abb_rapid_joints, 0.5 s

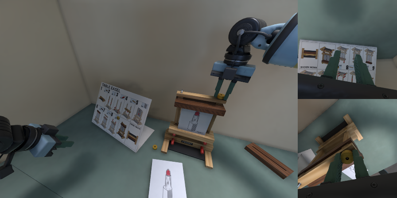R joints 152 37 -108 73 -67 99 76, 583 -285 344, 0 0 -100, -67 -74 0, 23. L joints 72 75 -36 130 67 -73 16, 492 326 185, 55 -16 -82, 51 84 18, 30. Torso joints 361. Base. Camera 220 0 545, 86 0 -52, 0 -100 0
T_ROB_R: MoveAbsJ [152.1,37.2,-108.0,73.4,-66.9,98.9,76.1], vmax, fine, tool0;
T_ROB_R: g_MoveTo 22.8;
T_ROB_L: MoveAbsJ [72.5,74.9,-36.1,130.5,66.6,-73.1,15.9], vmax, fine, tool0;
T_ROB_L: g_MoveTo 29.6;
Set_torso [360.7];
Set_base [0.0,0.0,0.0];

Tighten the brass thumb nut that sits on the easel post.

T_ROB_R: MoveAbsJ [155.4,36.3,-114.4,73.4,-63.0,95.8,133.9], vmax, fine, tool0;
T_ROB_R: g_MoveTo 0.0;
T_ROB_L: MoveAbsJ [72.4,74.8,-36.2,130.5,66.5,-73.1,16.0], vmax, fine, tool0;
Set_base [-0.2,0.0,0.0];
